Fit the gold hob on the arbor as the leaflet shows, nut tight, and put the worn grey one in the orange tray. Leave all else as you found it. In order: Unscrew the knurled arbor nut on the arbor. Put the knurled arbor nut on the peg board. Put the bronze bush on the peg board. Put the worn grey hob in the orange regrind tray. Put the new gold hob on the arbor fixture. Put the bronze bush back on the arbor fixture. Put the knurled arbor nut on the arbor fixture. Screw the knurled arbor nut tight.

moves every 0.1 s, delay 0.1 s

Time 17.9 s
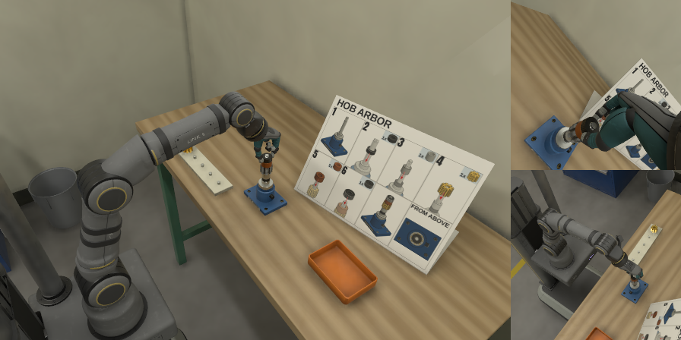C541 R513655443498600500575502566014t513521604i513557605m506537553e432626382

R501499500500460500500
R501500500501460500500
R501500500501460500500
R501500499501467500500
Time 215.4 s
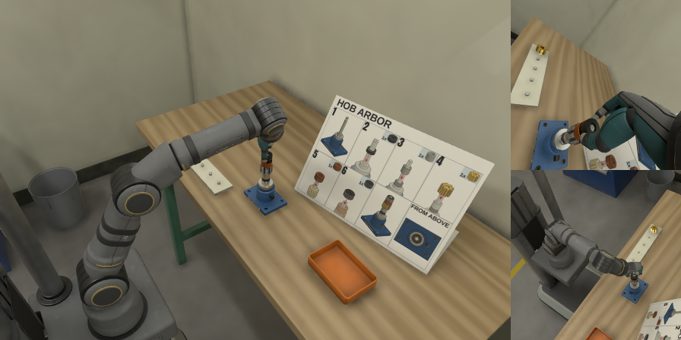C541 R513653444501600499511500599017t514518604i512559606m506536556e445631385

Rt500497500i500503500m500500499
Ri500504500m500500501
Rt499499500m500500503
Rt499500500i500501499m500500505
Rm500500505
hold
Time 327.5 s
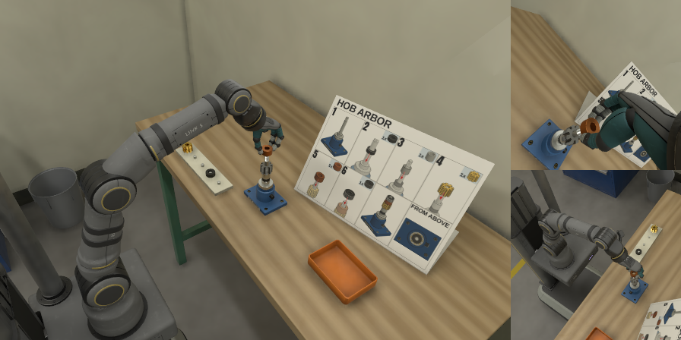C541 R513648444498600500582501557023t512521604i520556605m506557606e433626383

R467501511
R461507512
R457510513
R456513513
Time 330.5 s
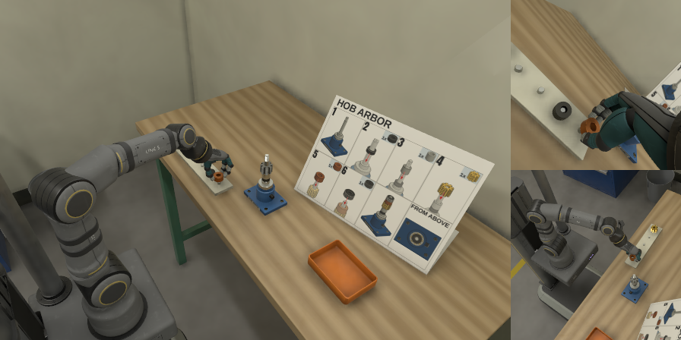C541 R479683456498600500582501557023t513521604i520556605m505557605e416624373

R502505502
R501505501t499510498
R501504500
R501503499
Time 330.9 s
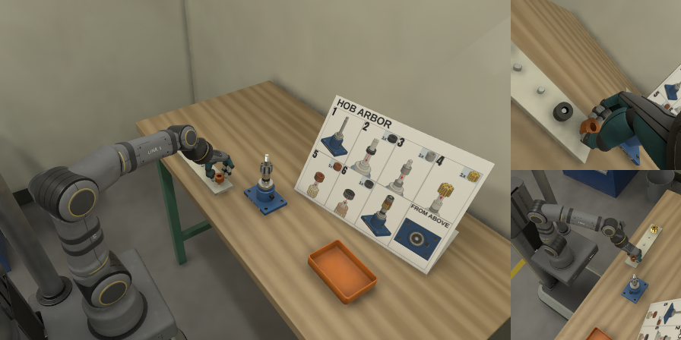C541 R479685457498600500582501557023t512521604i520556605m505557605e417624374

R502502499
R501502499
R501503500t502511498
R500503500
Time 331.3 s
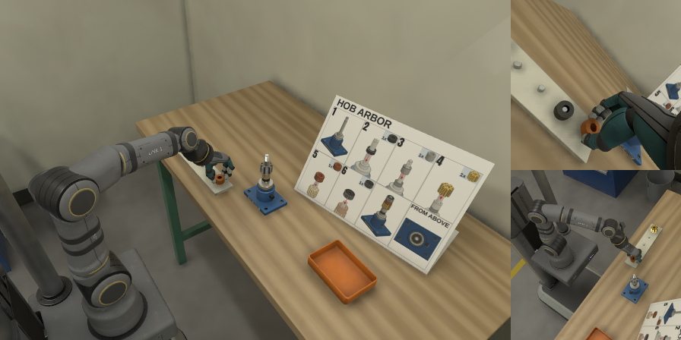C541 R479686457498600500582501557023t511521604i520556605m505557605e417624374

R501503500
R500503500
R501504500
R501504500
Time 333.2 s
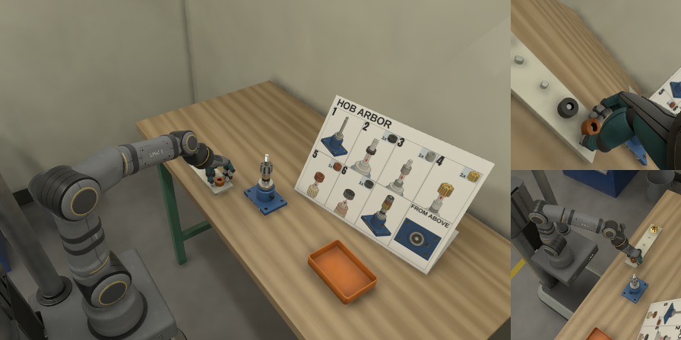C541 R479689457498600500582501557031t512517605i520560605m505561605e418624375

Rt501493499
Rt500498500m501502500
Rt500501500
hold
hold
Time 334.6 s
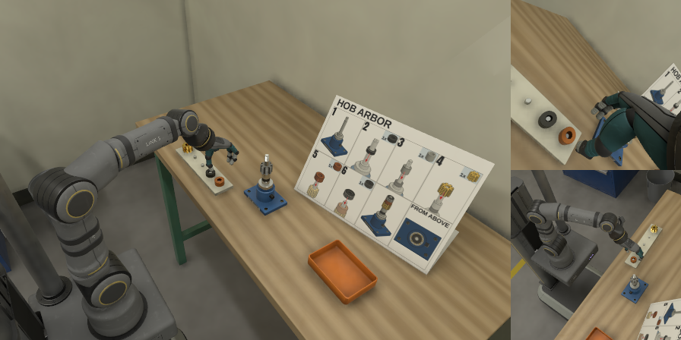C541 R482671456498600500582501557049t513508604i520570605m506570605e417624374

R519453492
R521454492
R524457491
R529466489
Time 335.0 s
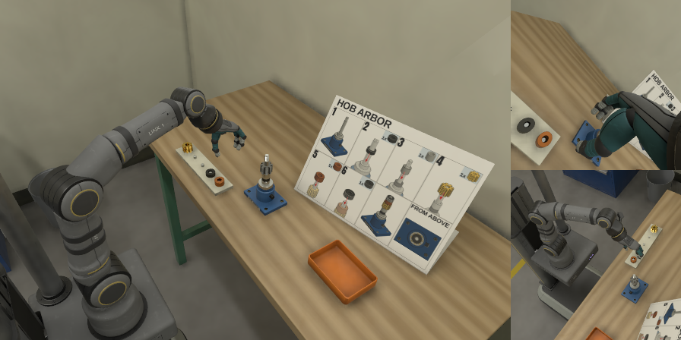C541 R488655453498600500582501557049t513508604i520570605m506570605e420624376

R536475486
R542485485
R546493484
R546503484
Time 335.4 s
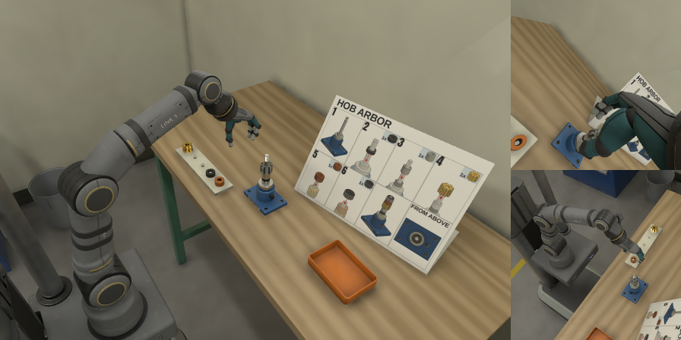C541 R498645449498600500582502557049t513508604i520570605m506570605e426625380

R541511486
R528522491
R515529495
R505532498
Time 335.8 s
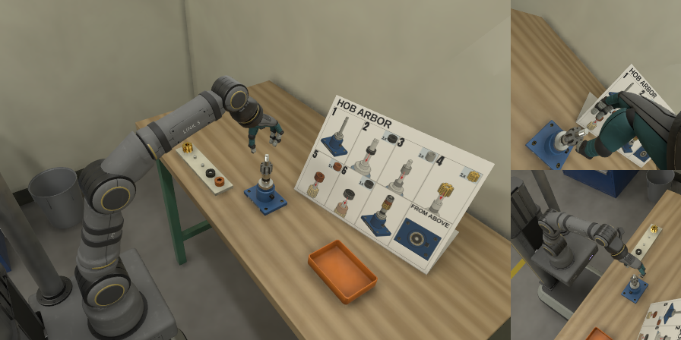C541 R512648444498600500582502557049t513508604i520570605m506570605e433626383

R501529498
R500525499
R500521500
R500517500
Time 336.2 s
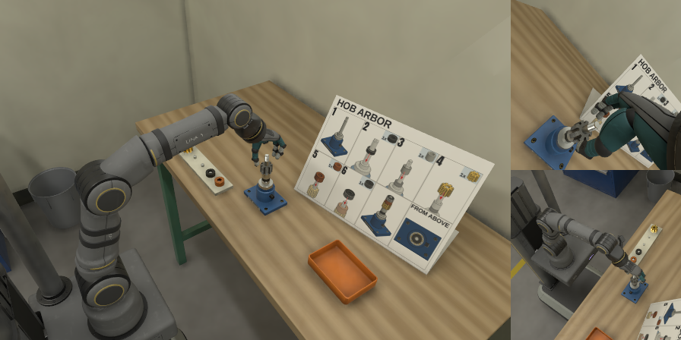C541 R513658443498600500582501557049t513508604i520570605m506570605e431626381

R500513500
hold
hold
hold
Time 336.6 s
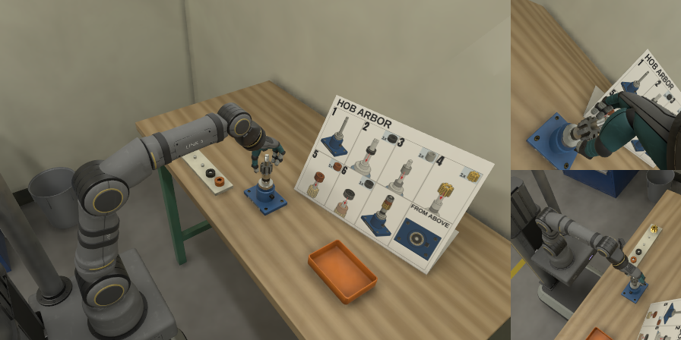C541 R513663443498600500582501557049t513508604i520570605m506570605e430625381

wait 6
R501502499t500506500i500495500m500495500
R501503499
R501503499i500495500m500495500
Rt500504500i500495500m500495500
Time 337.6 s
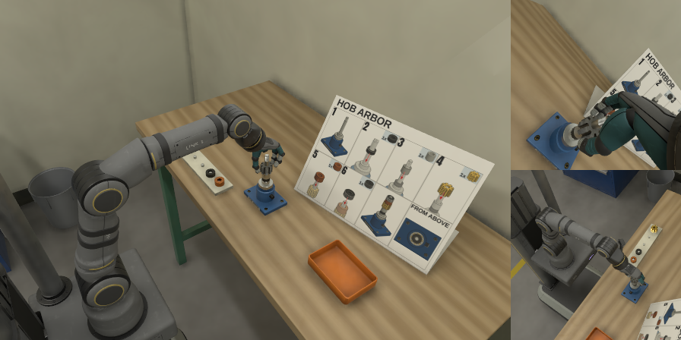C541 R513663443498600500582501557040t513513604i520566605m506566605e430625380

Rt500504500i500495500m500495500
Ri500494500m500495500
Rt500503500i500494500m500495500
Rt500504500i500494500m500495500
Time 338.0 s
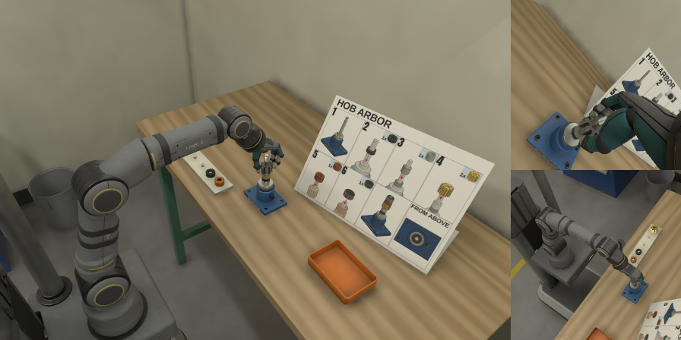C541 R513664443498600500582501557031t513516604i520560606m506560605e430625380

Rt500499500i500499500m499500500
Rt500504500i499497499m500499499
Rt501509498i499495498m500496498
R500500499t501512498i499493498m500494498
hold
Rt500511498i499492499m500494499
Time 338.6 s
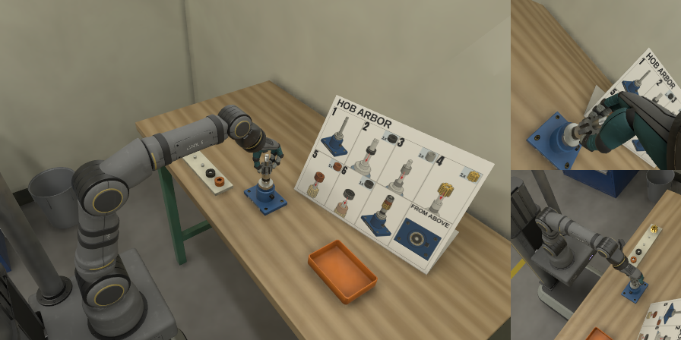C541 R513664443498600500582501557028t513518604i520558605m506559605e430625380

hold
R500495499i499492498
R500491499
R500486499
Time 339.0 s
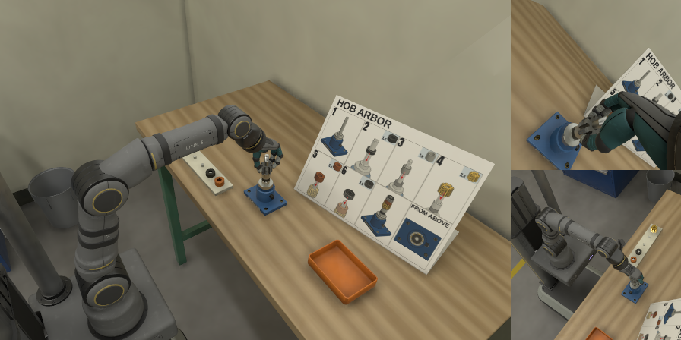C541 R513663443498600500582501557027t513518604i520558606m506559605e430625380

R500484499
R501484499
R501485499
R501485499
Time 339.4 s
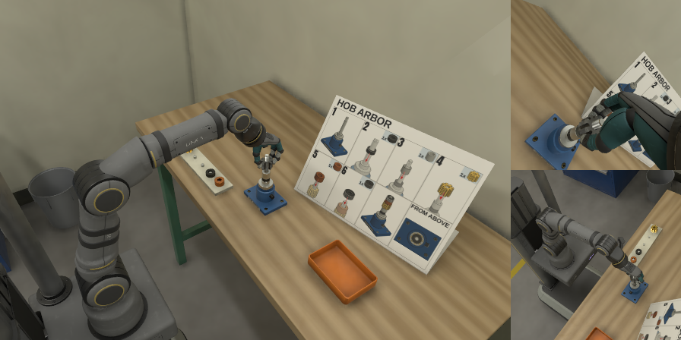C541 R513659443498600500582501557027t513518604i520558605m506559605e431625381

R501485499
R501485499
R501485499
R501485499
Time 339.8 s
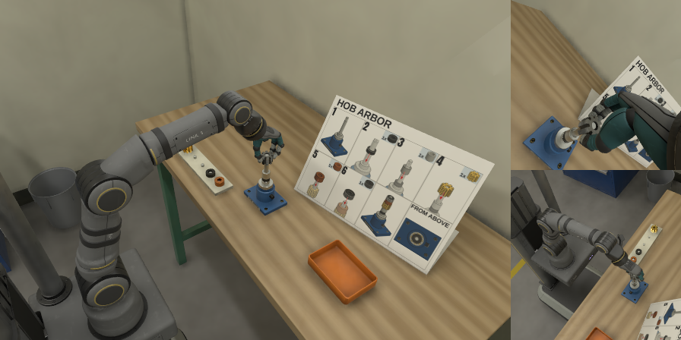C541 R514654443498600500582501557027t513518604i520558605m506559605e432626381

R501485499
R501484499
R502481499
R505479494500501500500
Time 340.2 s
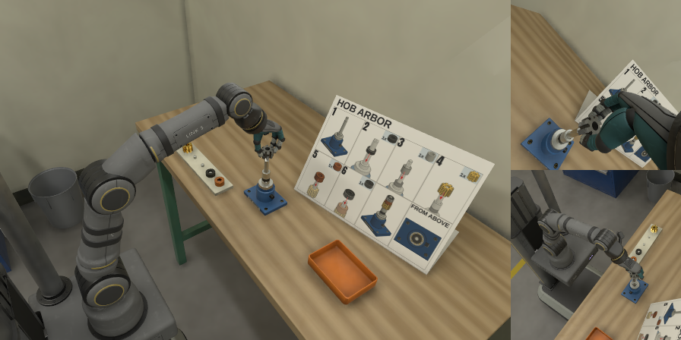C541 R514649443498600500582501557027t512518604i520558605m506559605e433626382

R509480488500503500500
R516488478500504500500
R521496470500505500500
R526504463500505500500t502511498i499494499m499494498
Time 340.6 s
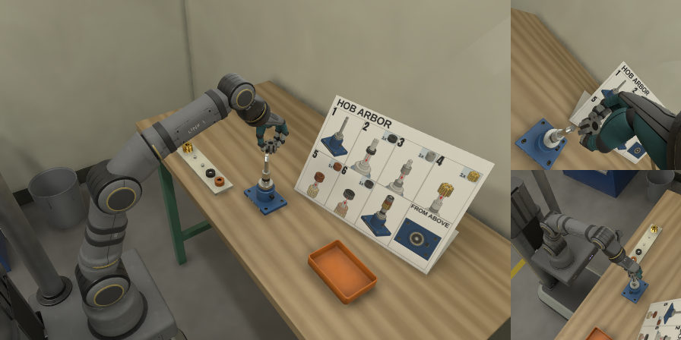C541 R516643440498600500583501555027t512518604i520558605m506559605e436627383

R528508459500505500500
R529509458500505500500
R531509457500505500500
R531508457500504500500
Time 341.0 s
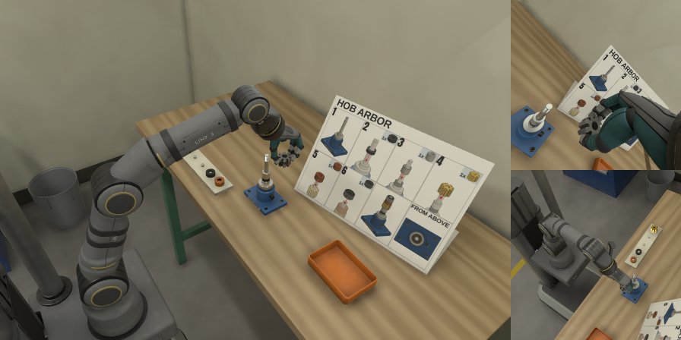C541 R525645427498600500586501550027t513518604i520558606m505558605e438627381

R532508457500504500500
R531508457500505499500
R530507458500505499500
R530508457500505499500
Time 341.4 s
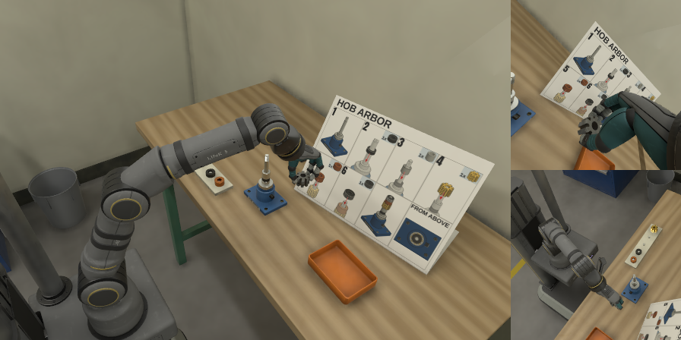C541 R535648412498600500589501546027t513518604i520558606m505558605e443629379

R530509458500504500500
R529514458500505500500
R526518461500505500500
R523527465500505500500
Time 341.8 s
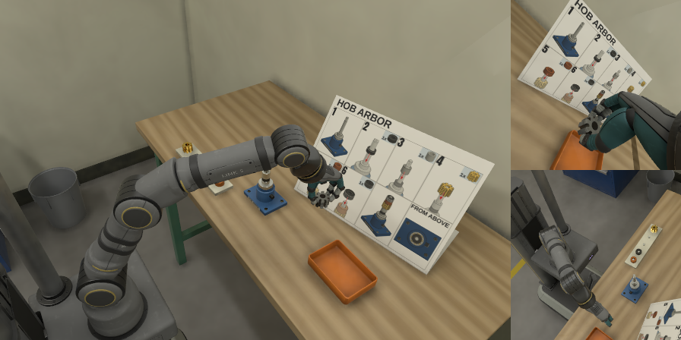C541 R545651398499600500591501541027t513518604i520558606m505558605e450632377

R521535469499504500500t500512497
R520540473499504500500
R518541475500505500500
R514539480500505500500
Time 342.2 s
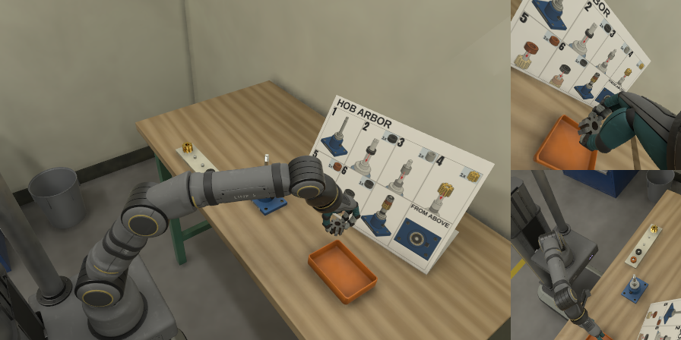C541 R553662387498600500593502536027t513518604i520558606m505558605e453634374

R510538485500505500500
R505535492500504499500
R502533497500505499500
R500528500500505500500
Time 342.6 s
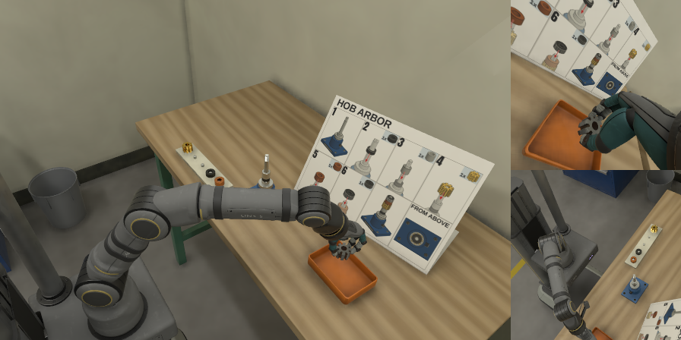C541 R557675381498600500595501531027t513518604i520558606m505558605e455635373

R500524501500505500500
R500518500
R499514499
R499508499
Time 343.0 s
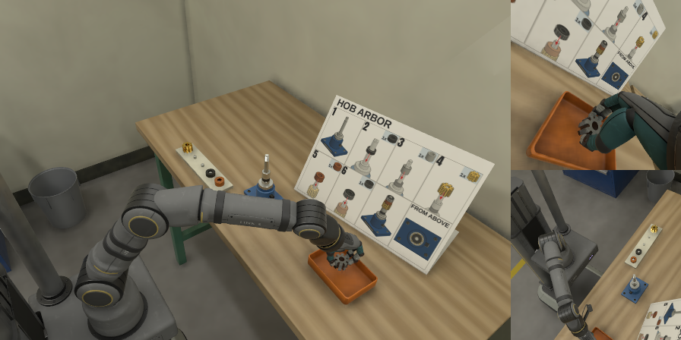C541 R557684381499600501597501526027t513518604i520558606m505558605e454634374

hold
hold
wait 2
R501501500
R501503500
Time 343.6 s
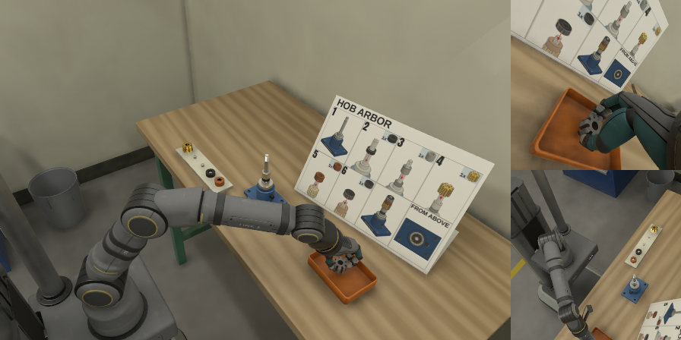C541 R556686381499600501597501526027t513518604i520558606m505558605e453634374

R501504500
R501504500
R501504500
R501504501
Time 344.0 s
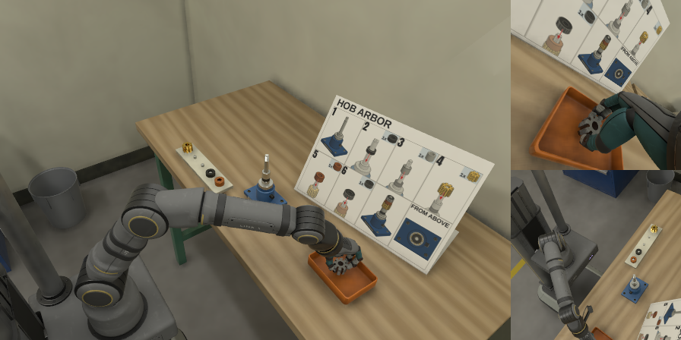C541 R557687381499600501597501526027t513518604i520558606m505558605e454634374

R501504501
R500504501
R500504500
R500504500
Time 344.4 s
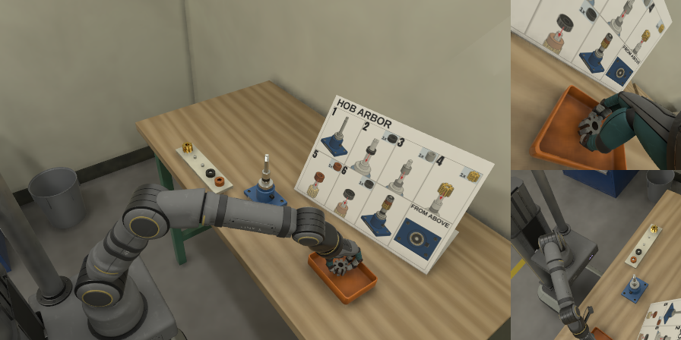C541 R557689381499600501597501526027t513518604i520558606m505558605e454635374

R500503500
R499504500
hold
R500499500
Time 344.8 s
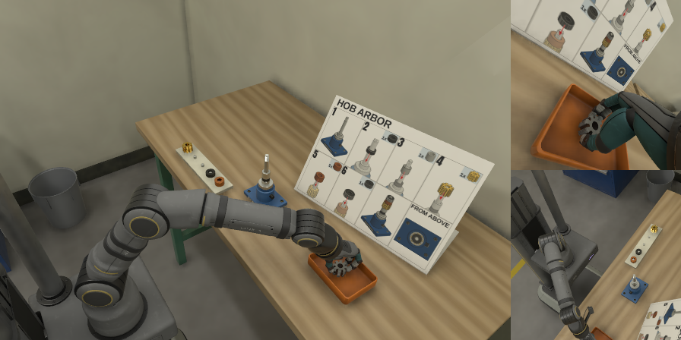C541 R557690381499600501597501525027t513518604i520558606m505558605e454635374

hold
hold
hold
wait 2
R500500500t500509499i499495499m500495499
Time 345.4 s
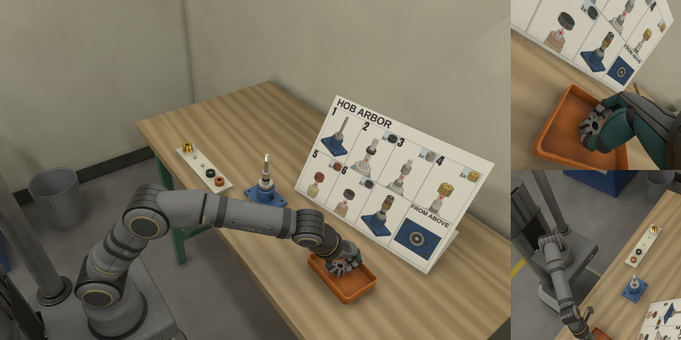C541 R557690381499600501597501526027t512518604i520558606m505558605e454635374

Rt500503500i500498500m500498500
Rt500499500i500501500m500501500
Ri500501500
Rt500499500i500502500m500502500
Rt500498500i500503500m500503500
Rt500495500i500506500m500506500
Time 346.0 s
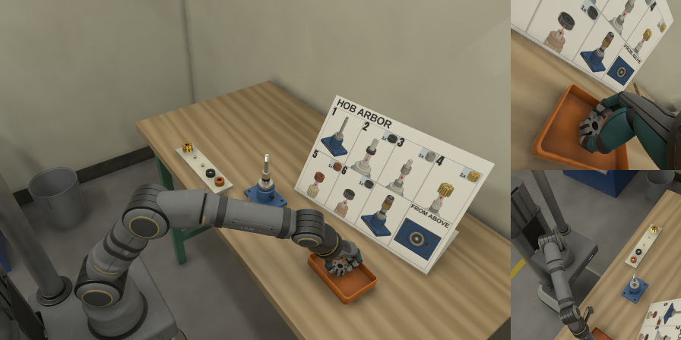C541 R557690381499600501597501526031t512516604i520560606m505560606e454635374

Rt500491500i500510500m500509500
Rt500494500
hold
hold
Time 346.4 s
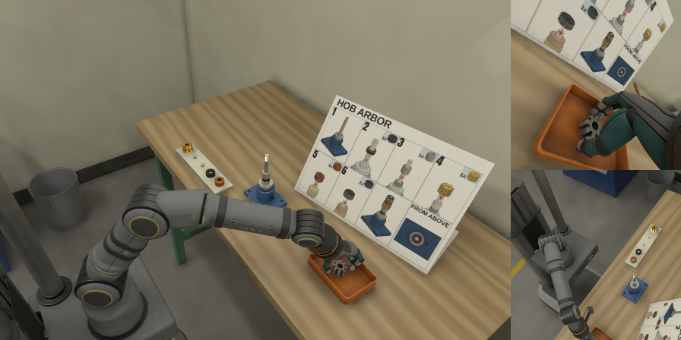C541 R557690381499600501597501526047t512509604i520569606m505569606e454635374

Rt501500500
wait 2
R500492500500498500500
R500482499500497500500
R499471499500496500500
R497464501500496500500
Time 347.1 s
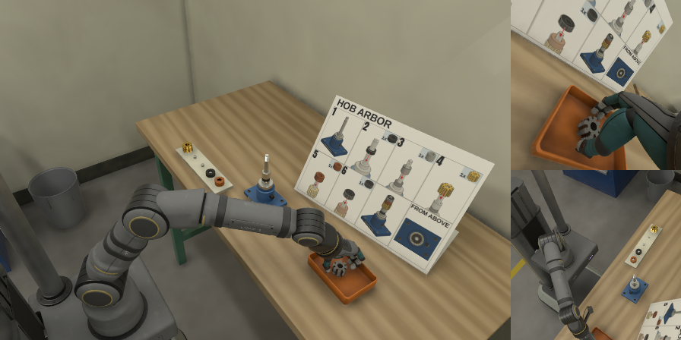C541 R557688381499600501596501527048t513509604i520570606m505570606e454634374

R492458506500496500500
R485455513500496500500
R476456521500496500500
R467460528500496500500
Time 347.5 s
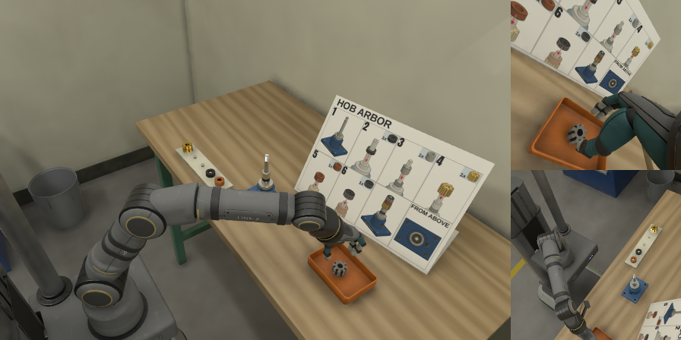C541 R555675382499600500595501531048t513509604i520570606m505570606e452633373

R461465531500496500500
R459467533500496501500
R458469534500496501500
R457471536500496501500
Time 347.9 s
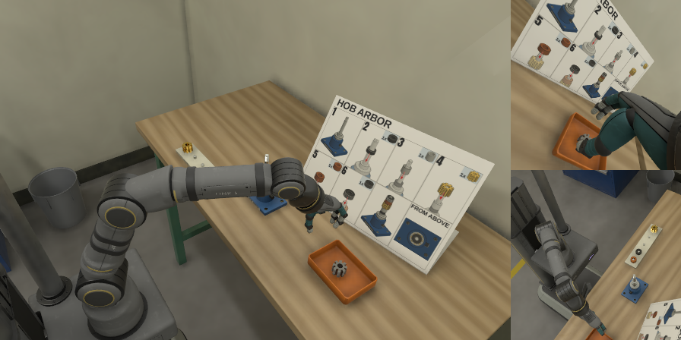C541 R543662392499600500593500536048t513509604i520570606m505570606e442628375

R457472536500496500500
R457474535500496500500
R458476535500496501500
R458478537500496501500
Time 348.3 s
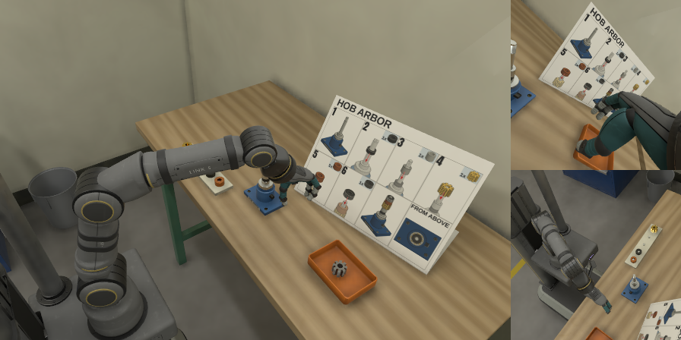C541 R528652404499600500592501540048t513509604i520570606m505570606e431625375

R459483540500496501500
R459488543500496500500
R459494544500496500500
R458498545500495501500
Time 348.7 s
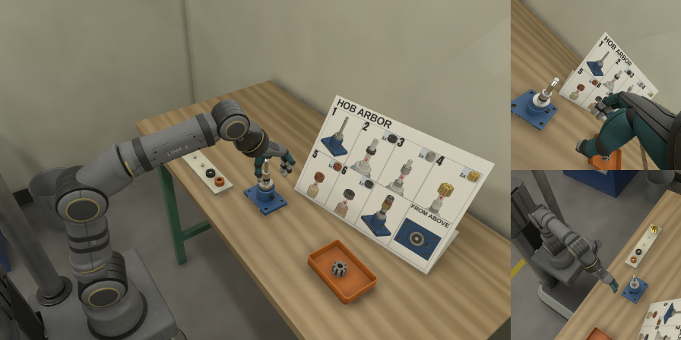C541 R514646417499600500590501544048t513509604i520570606m505570606e423624374

R459499546500495501500
R461499547500496501500
R462500547500496500500
R462502546500496500500
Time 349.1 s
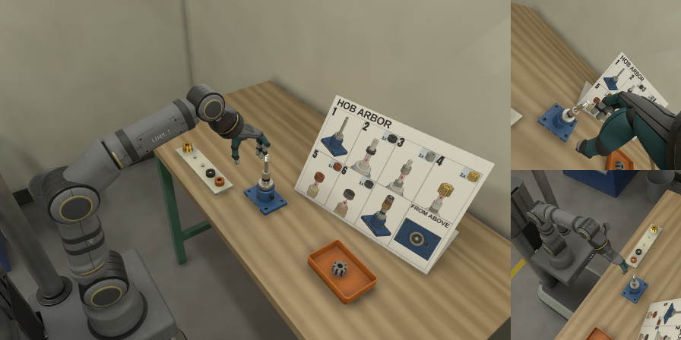C541 R500645433499600500587501549048t513509604i520570606m505570606e418624374

R461504546501496500500
R460505547501496501500
R461507548501496501500
R462510547500496500500
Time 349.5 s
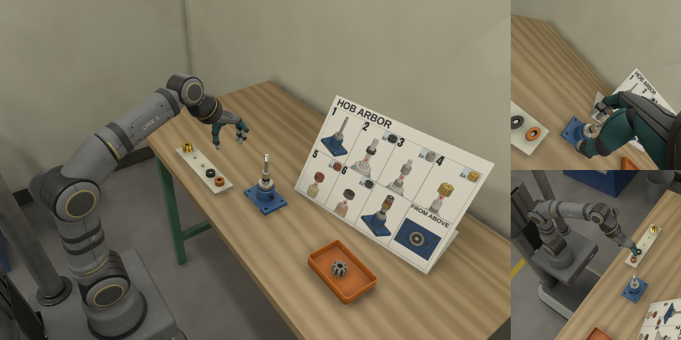C541 R487646449499600500585501552048t513509604i520570606m505570606e418624375

R463515545500495500500
R464519544500495500500
R465523545
R466524546501496500500
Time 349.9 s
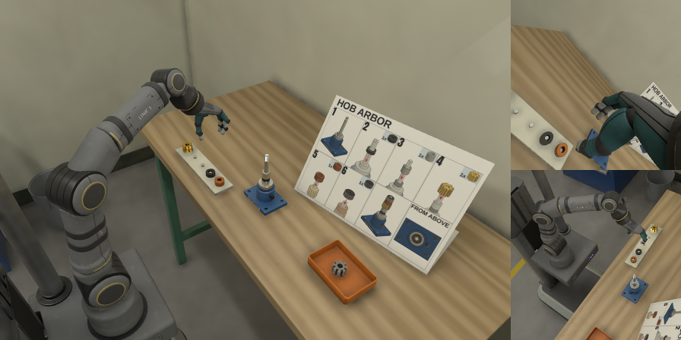C541 R474651464499600499582501557048t513509604i520570606m505570606e421624379

R466523546501496500500
R466521546501495500500
R466521545500496500500
R468524544500496501500
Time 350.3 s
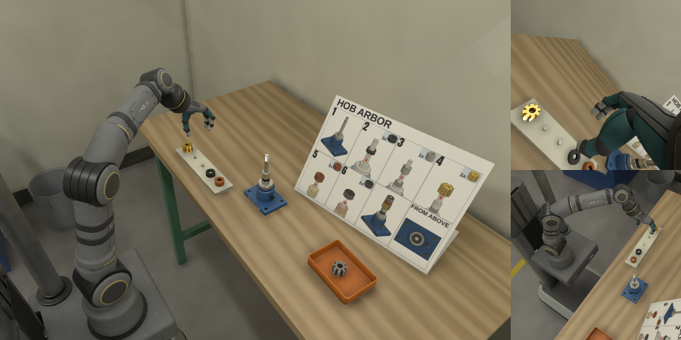C541 R462659480499600500580501560048t513509604i520570606m505570606e425626387

R473529538500496500500
R479534530501496500500
R487537520501496500500
R492538513501495500500
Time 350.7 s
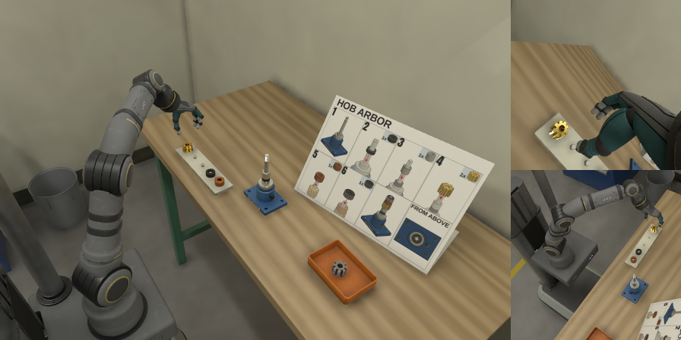C541 R452668494499600499577501564048t513509604i520570606m505570606e429629397

R497536506500495501500
R500533501500496500500
R501527499500496500500
R501522498501496500500
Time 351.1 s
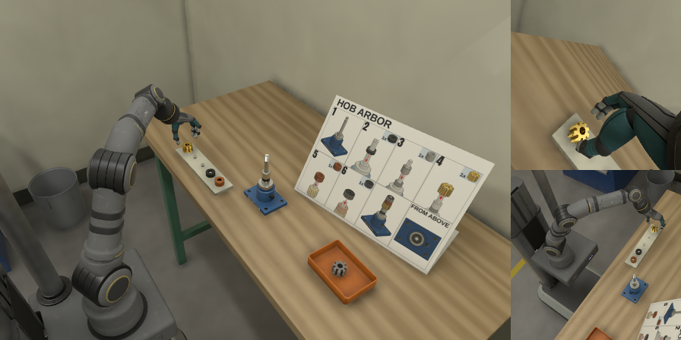C541 R450680497499600499573502568048t513509604i520570606m505570606e430630399

R501516499
R501512499
hold
hold
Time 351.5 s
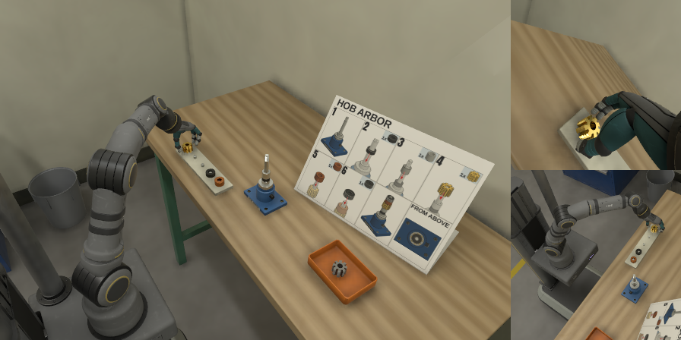C541 R450687497499600500571501571048t513509604i520570606m505570606e430630398

hold
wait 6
R501500500t500505500i500496499m500495499
hold
R501500501t500505500i500496500m500495500
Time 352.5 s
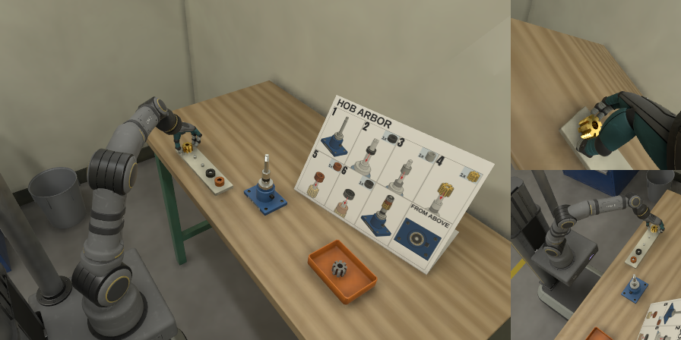C541 R450688497499600500571501571044t513511604i520568605m505567605e430630398

Rt500504500i500495500m500496500
Rt500504500i500495500m500496500
Rt500504500i500495500m500495500
Rt500504500i500495500m500496500
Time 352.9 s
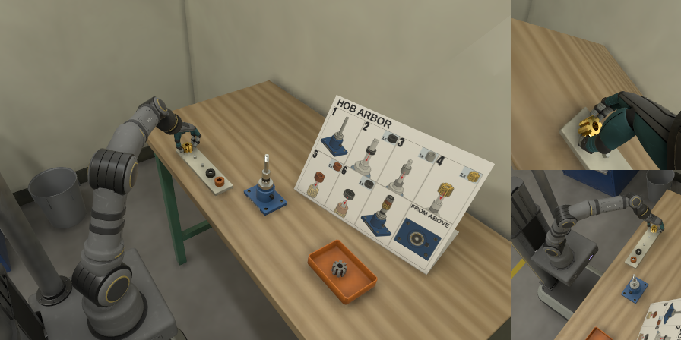C541 R450688497499600500571501571034t513515604i520562605m505562605e430630399

Rt500504500i500495500m500496500
Rt500499500i500495500m500495500
Rt500502500i500499500m500499500
Rt500508498i499498499m500498499
Rt501514497i499497499m500497498
